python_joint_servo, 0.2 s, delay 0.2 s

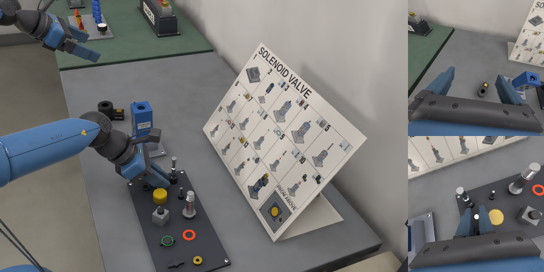R joints -31 4 69 -36 -49 -118, 523 -61 30, 62 -14 -78, -23 -97 0, 18. L joints 22 -23 121 18 -46 152, 456 310 218, 81 8 -58, 4 -100 -8, 94. Torso joints 845. Base. Camera 284 -674 709, 38 68 -63, 90 -44 7
right.servo_j([-0.548, 0.076, 1.203, -0.626, -0.858, -2.051])
right.gripper.move(0.018)
left.servo_j([0.378, -0.409, 2.115, 0.322, -0.799, 2.654])
left.gripper.move(0.094)
torso.move(0.845)
base.move(0.000, 0.000, 0.000)

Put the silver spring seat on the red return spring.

right.gripper.move(0.000)
